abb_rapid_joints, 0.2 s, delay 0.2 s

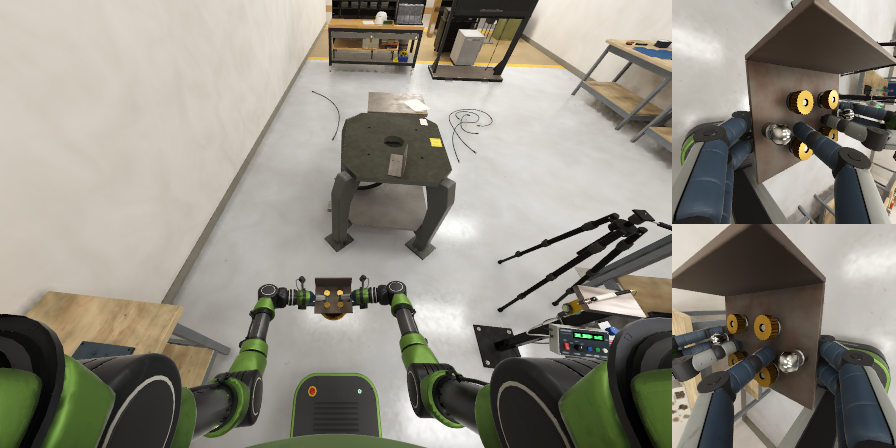R joints 1 1 63 79 -82 55, 447 -37 70, 14 60 -79, 9 -80 -59, 25, tips 0 -18 145, 12 26 149, -12 21 147. L joints 5 -1 66 78 -84 54, 446 60 74, 19 -59 -79, -7 -81 59, 26, tips 0 18 145, 12 -27 149, -12 -21 148. Torso joints 844. Base. Head 0 52. Camera 115 -2 1023, 62 0 -79, 0 -100 0
T_ROB_R: MoveAbsJ [0.8,1.4,62.5,78.9,-82.4,55.1], vmax, fine, tool0;
T_ROB_R: g_MoveTo 24.8;
T_ROB_R: Set_thumb [0.0,-18.3,145.3];
T_ROB_R: Set_index [11.5,25.8,148.9];
T_ROB_R: Set_middle [-11.5,21.2,147.4];
T_ROB_L: MoveAbsJ [5.1,-1.0,65.9,78.4,-83.9,53.9], vmax, fine, tool0;
T_ROB_L: g_MoveTo 25.6;
T_ROB_L: Set_thumb [0.0,18.5,145.2];
T_ROB_L: Set_index [11.5,-27.2,149.4];
T_ROB_L: Set_middle [-11.5,-21.2,147.8];
Set_torso [843.8];
Set_base [0.0,0.0,0.0];
Set_head [0.0,51.6];

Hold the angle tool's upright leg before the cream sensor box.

T_ROB_R: MoveAbsJ [0.4,0.6,64.8,77.7,-81.9,55.9], vmax, fine, tool0;
T_ROB_R: g_MoveTo 9.9;
T_ROB_R: Set_thumb [0.0,-18.0,145.5];
T_ROB_R: Set_index [11.5,15.8,145.9];
T_ROB_R: Set_middle [-11.5,16.6,147.0];
T_ROB_L: MoveAbsJ [5.0,-1.7,67.8,77.2,-83.7,55.0], vmax, fine, tool0;
T_ROB_L: g_MoveTo 12.4;
T_ROB_L: Set_thumb [0.0,18.3,145.3];
T_ROB_L: Set_index [11.5,-15.9,146.3];
T_ROB_L: Set_middle [-11.5,-16.6,146.0];
Set_torso [844.6];
Set_base [25.9,-39.5,-7.0];
